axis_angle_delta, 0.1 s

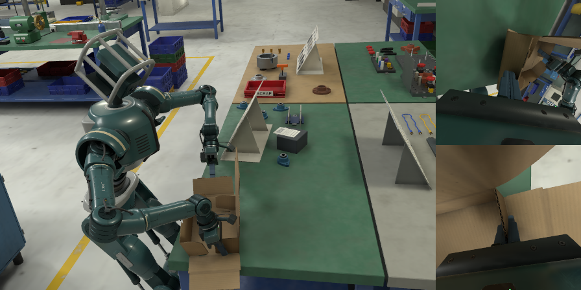R 459 -280 17, 29 9 -95, 21 -98 -3, 2. L 355 38 97, 15 -70 -70, 14 -68 71, 0. Base. Camera 748 -1329 986, -23 86 -46, 97 21 -8

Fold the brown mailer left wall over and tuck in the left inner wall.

right position: -0.1 -0.1 -0.7; rotation: -0.94 -0.32 -0.13 1.8; gripper: 0.0
left position: 0.1 -0.1 0.3; rotation: -0.95 -0.17 -0.25 0.3; gripper: 0.5
base: 0.0 0.0 0.0
